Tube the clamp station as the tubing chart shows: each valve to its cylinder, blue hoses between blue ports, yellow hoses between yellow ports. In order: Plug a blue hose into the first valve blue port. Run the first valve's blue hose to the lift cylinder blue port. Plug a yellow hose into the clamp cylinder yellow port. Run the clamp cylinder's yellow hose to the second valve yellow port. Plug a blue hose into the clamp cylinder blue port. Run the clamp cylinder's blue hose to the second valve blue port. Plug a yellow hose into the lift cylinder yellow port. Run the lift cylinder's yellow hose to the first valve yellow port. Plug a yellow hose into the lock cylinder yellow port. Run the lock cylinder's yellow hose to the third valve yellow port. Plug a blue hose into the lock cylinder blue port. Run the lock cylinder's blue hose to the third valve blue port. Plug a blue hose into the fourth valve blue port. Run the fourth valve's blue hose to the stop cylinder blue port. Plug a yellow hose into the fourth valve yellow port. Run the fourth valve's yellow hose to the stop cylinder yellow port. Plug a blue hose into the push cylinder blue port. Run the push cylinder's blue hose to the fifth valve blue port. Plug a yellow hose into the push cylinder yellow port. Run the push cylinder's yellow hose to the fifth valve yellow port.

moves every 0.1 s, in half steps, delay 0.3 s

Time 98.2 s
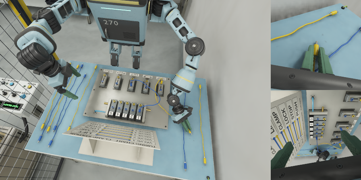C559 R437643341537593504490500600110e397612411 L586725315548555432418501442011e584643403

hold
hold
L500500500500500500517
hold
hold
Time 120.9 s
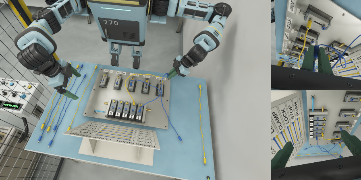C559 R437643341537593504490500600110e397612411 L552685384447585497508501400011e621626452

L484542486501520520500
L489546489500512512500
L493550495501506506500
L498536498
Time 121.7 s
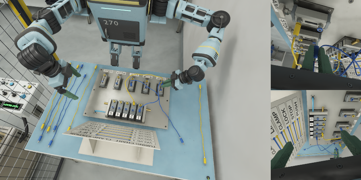C559 R437643341537593504490500600110e397612411 L546700379430570511485501401011e615627435

hold
hold
L500514500
L500528498
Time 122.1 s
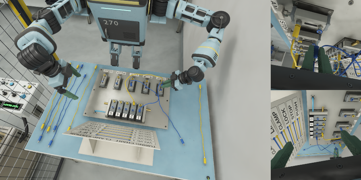C559 R437643341537593504490500600110e397612411 L546701379430570511485501401011e615628435

L500528498500502502500
L500520498
L500514500
L500512500
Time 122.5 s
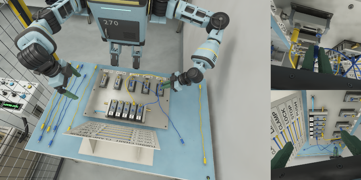C559 R437643341537593504490500600110e397612411 L546704379430570511485501401011e614629434

L502512500
L500512500
L500510500
hold
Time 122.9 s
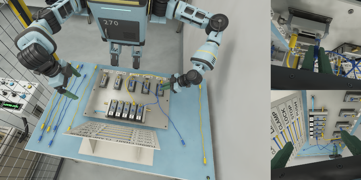C559 R437643341537593504490500600110e397612411 L546707379429570512484500401011e614630432

hold
L500506500500498498500
hold
hold
hold
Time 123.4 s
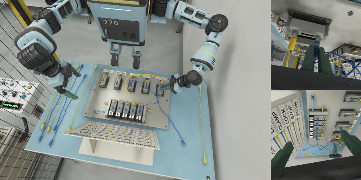C559 R437643341537593504490500600110e397612411 L546708379429570512484500401011e613630432

L500510500
L500514500
L500516500
L500520500
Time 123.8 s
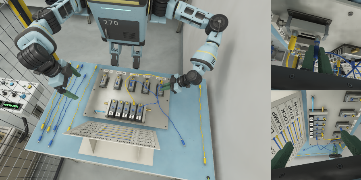C559 R437643341537593504490500600110e397612411 L546708379429570511485500401011e613630432

L500524500
L498526500
L498524500
L500528500
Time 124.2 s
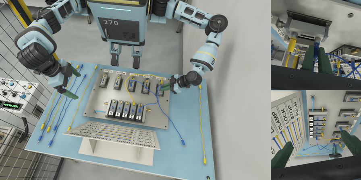C559 R437643341537593504490500600110e397612411 L546709379429569511485500401011e613631432

L500502498500500500500
L500502500499500496500
hold
hold
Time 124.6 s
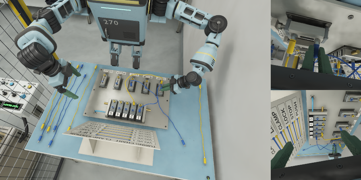C559 R437643341537593504490500600110e397612411 L546710379428569511485500401011e613631431

hold
hold
hold
L498498500
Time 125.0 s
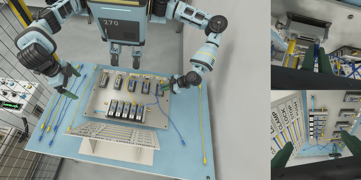C559 R437643341537593504490500600110e397612411 L546710379429570511485500401011e613631432

L498496500
hold
L500496500500500500500
hold
hold
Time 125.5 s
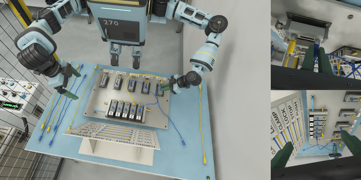C559 R437643341537593504490500600110e397612411 L546710379430570511485500401011e613631432

L500500500500500500500
hold
hold
hold
R500502500
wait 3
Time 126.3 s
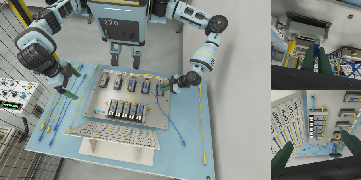C559 R437643341537593504490500600110e397612411 L546710379430571511485500401011e613631432

L500500500500500500517
hold
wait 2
L502496500
L510480499
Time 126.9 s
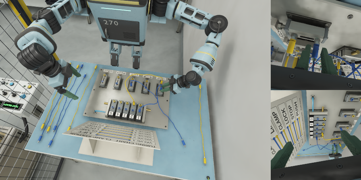C559 R437643341537593504490500600110e397612411 L546710379430571511485500401029e613631432

L520458497
L528436498499504494500
L530424496498508488500
L520424497495514478500
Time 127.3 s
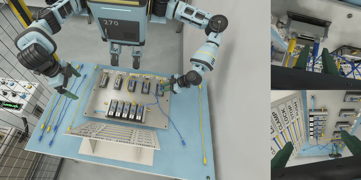C559 R437644341537593504490500600110e397612411 L547708379430571511485500401028e614631433

L512432496494518471500
L509436493494520469500
L508442485492520469500e486470474
L510454470490522467500
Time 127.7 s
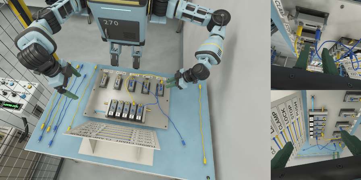C559 R437643341537593504490500600110e397612411 L552693378437576513479499402028e616627437

L512466456488522467500
L511486446488520469500
L513498442486520470500
L512510440484520470500
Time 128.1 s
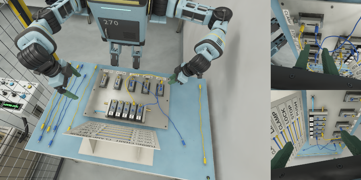C559 R437643341537593504490500600110e397612411 L554681374459590515464500407028e614621432

L510516440482520472500e464484454
L511520442482520472500e464484458
L512518440480520472500
L512520440480520472500
